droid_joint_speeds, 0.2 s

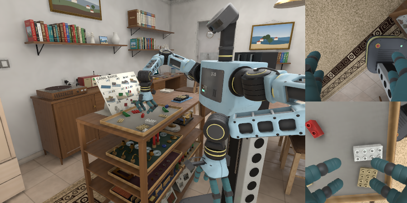R joints -52 125 45 123 -77 70 107, 388 -233 72, -1 0 -100, -65 76 1, 40, tips 19 -28 113, 19 28 113, -19 28 113, -19 -28 113. L joints 72 101 -93 137 -103 73 -51, 283 343 -1, 0 0 -100, 0 -100 0, 112, tips 19 66 131, 19 -66 131, -19 -66 131, -19 66 131. Torso joints 671. Base. Camera 544 734 421, -19 -94 -27, -98 20 -2

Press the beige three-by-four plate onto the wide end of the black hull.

[-0.06, 0.55, 0.01, -0.25, 0.23, -0.23, 0.37, 0.64, 0.000, 0.000, 0.000, 0.000, 0.000, 0.000, 0.000, 0.000, 0.000, 0.000, 0.000, 0.000, 0.00, 0.00, 0.00, 0.01, 0.00, 0.01, 0.00, 0.00, 0.000, 0.000, 0.000, 0.000, 0.000, 0.000, 0.000, 0.000, 0.000, 0.000, 0.000, 0.000, -0.002, 0.000, 0.000, 0.00]
